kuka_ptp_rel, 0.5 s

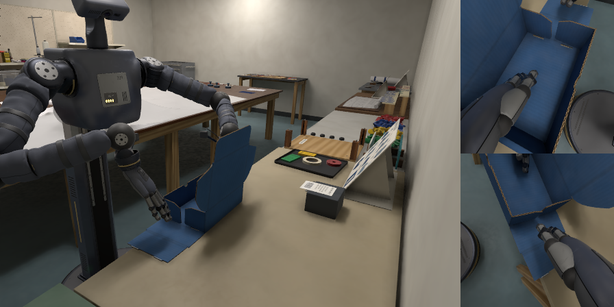R joints 35 47 -46 119 55 -93 20, 407 -201 894, -35 -23 -91, 76 50 -42, 30, tips 56 104 75, 27 143 97, 4 154 102, -18 147 95, -39 121 88. L joints 60 42 -81 95 84 -66 18, 438 119 847, -58 0 -82, -65 61 46, 30, tips 56 -104 74, 27 -143 97, 5 -153 102, -17 -145 98, -40 -123 85. Torso joints 733. Base. Camera 1035 -721 1347, -48 81 -34, 85 52 3

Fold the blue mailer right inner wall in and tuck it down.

R: PTP_REL {A1 -38.53, A2 29.64, A3 6.85, A4 14.56, A5 -22.27, A6 49.57, A7 10.53}
R: GRIP(30.0)
L: PTP_REL {A1 -0.03, A2 -0.06, A3 0.03, A4 -0.21, A5 0.07, A6 -0.02, A7 -0.17}
L: GRIP(14.8)
L: SET_ring({ring_x -0.4, ring_y 2.0, ring_z 0.1})
